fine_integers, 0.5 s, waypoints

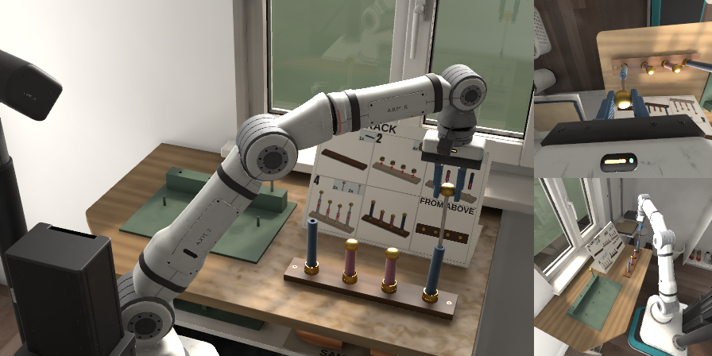R 394 -513 290, 0 0 -100, 1 100 0, 29. Base. Camera -860 -609 1038, 81 31 -51, 35 -94 -1
39420,-51329,28952,-146,-31382,-14,2907,0,0,0

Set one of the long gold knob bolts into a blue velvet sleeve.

39286,-51009,27667,-186,-31433,-59,10,1,-1,-2
